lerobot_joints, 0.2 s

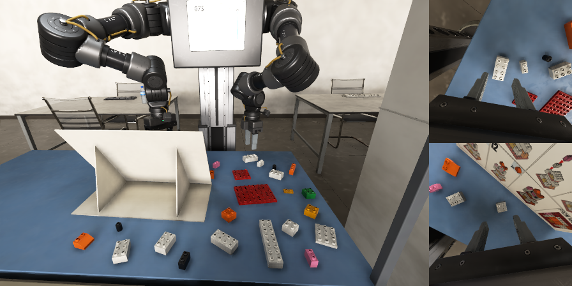R joints 76 27 -124 136 -68 -37 -30, 276 -218 132, 0 1 -100, 70 -71 -1, 52. L joints 65 -5 -139 133 -73 -50 158, 169 144 81, 0 0 -100, 96 29 0, 50. Torso joints 905. Base. Camera 996 -26 436, -92 1 -38, 2 100 -2
{"right_j1.pos": 76.2, "right_j2.pos": 26.8, "right_j3.pos": -124.5, "right_j4.pos": 135.5, "right_j5.pos": -67.8, "right_j6.pos": -37.1, "right_j7.pos": -29.7, "right_grip.pos": 47, "left_j1.pos": 64.6, "left_j2.pos": -4.6, "left_j3.pos": -139.3, "left_j4.pos": 133.2, "left_j5.pos": -73.0, "left_j6.pos": -49.8, "left_j7.pos": 158.3, "left_grip.pos": 45, "t1.pos": 904.5, "forward.pos": 0.0, "left.pos": 0.0, "turn_left.pos": 0.0}

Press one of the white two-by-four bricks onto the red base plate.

{"right_j1.pos": 76.2, "right_j2.pos": 26.9, "right_j3.pos": -124.5, "right_j4.pos": 135.6, "right_j5.pos": -67.8, "right_j6.pos": -37.1, "right_j7.pos": -29.8, "right_grip.pos": 47, "left_j1.pos": 64.6, "left_j2.pos": -4.5, "left_j3.pos": -139.3, "left_j4.pos": 133.1, "left_j5.pos": -73.0, "left_j6.pos": -49.9, "left_j7.pos": 158.2, "left_grip.pos": 45, "t1.pos": 904.5, "forward.pos": -0.1, "left.pos": 0.0, "turn_left.pos": 0.0}
